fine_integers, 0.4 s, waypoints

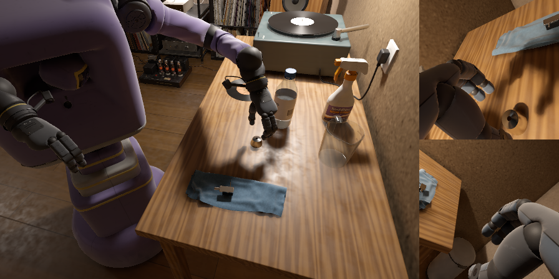R 417 -19 171, 30 15 -94, 85 40 34, 41, tips 17 12 106, 26 68 106, 7 68 106. L 452 477 68, 1 -1 -100, -100 0 -1, 57, tips 17 -4 106, 26 -76 107, 7 -76 107. Camera 883 89 566, -65 33 -69, 48 87 -4
41658,-1851,17099,15727,24720,4322,4064,1709,1203,10557,2632,6827,10646,718,6827,10645,45196,47732,6779,-22170,22251,-215,5671,1679,-399,10567,2632,-7630,10653,718,-7630,10654

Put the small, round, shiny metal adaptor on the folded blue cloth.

41673,-1873,17087,15729,24719,4320,4081,1699,1235,10554,2632,6871,10650,718,6826,10626,45166,47745,1702,-22290,22180,-77,5756,1683,-335,10561,2632,-7693,10649,718,-7693,10649
